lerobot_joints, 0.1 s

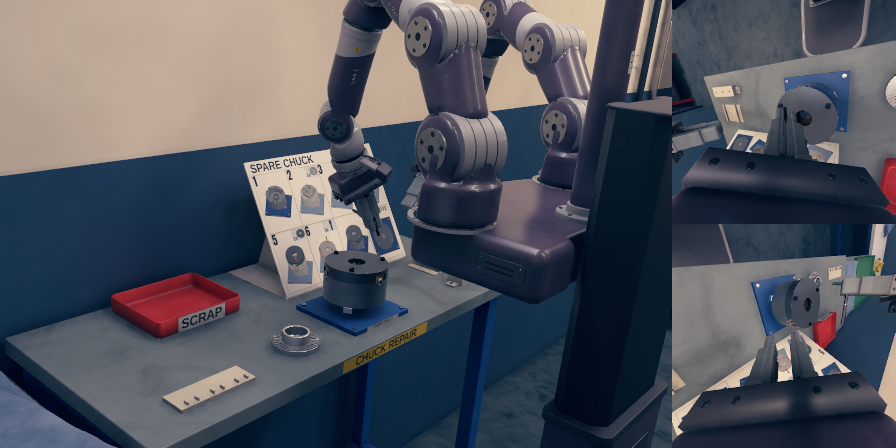R joints 22 36 23 105 55 53 -72, 389 -163 193, -1 71 -70, -2 70 71, 22. L joints -14 22 26 113 55 32 -56, 347 18 204, -12 -42 -90, 29 85 -44, 4. Torso joints 860. Base. Camera -486 1050 616, 64 -71 -30, -73 -68 7
{"right_j1.pos": 21.7, "right_j2.pos": 36.4, "right_j3.pos": 22.6, "right_j4.pos": 105.1, "right_j5.pos": 55.1, "right_j6.pos": 52.8, "right_j7.pos": -72.0, "right_grip.pos": 23, "left_j1.pos": -13.6, "left_j2.pos": 21.8, "left_j3.pos": 26.3, "left_j4.pos": 113.1, "left_j5.pos": 55.2, "left_j6.pos": 32.3, "left_j7.pos": -55.7, "left_grip.pos": 5, "t1.pos": 860.1, "forward.pos": 0.0, "left.pos": 0.0, "turn_left.pos": 0.0}

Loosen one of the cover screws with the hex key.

{"right_j1.pos": 21.6, "right_j2.pos": 36.4, "right_j3.pos": 22.7, "right_j4.pos": 105.1, "right_j5.pos": 55.1, "right_j6.pos": 52.6, "right_j7.pos": -71.9, "right_grip.pos": 23, "left_j1.pos": -17.6, "left_j2.pos": 23.9, "left_j3.pos": 22.6, "left_j4.pos": 113.0, "left_j5.pos": 44.0, "left_j6.pos": 29.6, "left_j7.pos": -47.8, "left_grip.pos": 0, "t1.pos": 860.1, "forward.pos": 0.0, "left.pos": 0.0, "turn_left.pos": 0.0}
